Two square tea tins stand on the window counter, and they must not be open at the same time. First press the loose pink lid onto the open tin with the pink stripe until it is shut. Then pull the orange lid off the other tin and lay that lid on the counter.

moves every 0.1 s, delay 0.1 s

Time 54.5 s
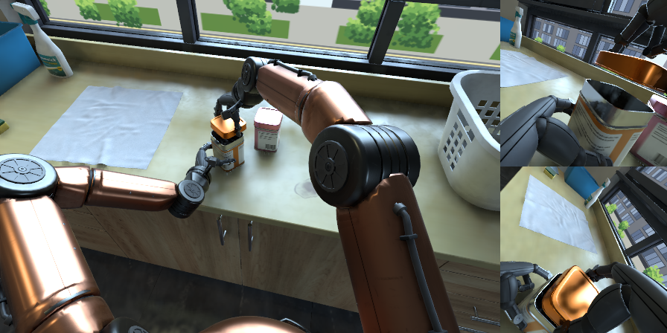C549 R484619391497600499441499581077t512496604i520586605m505586605r492536547e530559303 L478645389573534559563500422067t513500605i520420605m506420605r492463547e405588314

R525499488500509500500m500489500
R531500485500509500500t501521501i499488502
R532500484500510500500
R530500485499510500500t501520501
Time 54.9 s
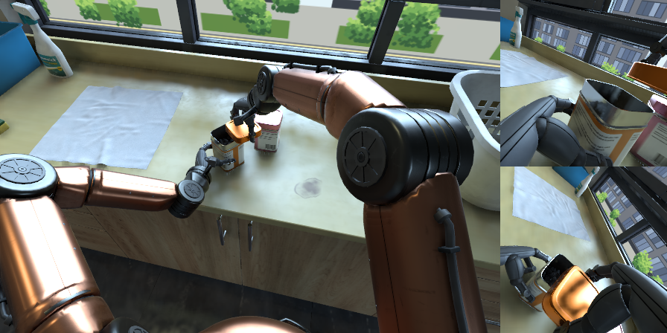C549 R497619385496600500453499588077t512496604i520586605m506585605r492536547e536547297 L478645389573534559563500422067t513500605i520420605m506420605r492463547e404588314

R525501486499509500500
R522507488500508500500
R520513489500507500500
R518519490500507500500
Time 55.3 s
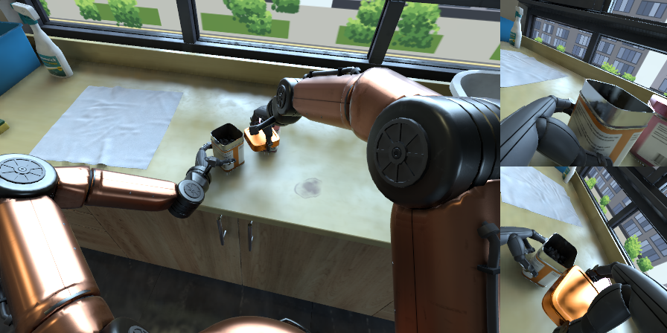C549 R507623380496600500465499593077t513496604i520586605m506585605r492536547e539542292 L478645389573534559563500422067t513500605i520420605m506420605r492463547e405588315

R516524491500507500500
R513527492500507499500
R510528494499507499500
R506527496500505500500
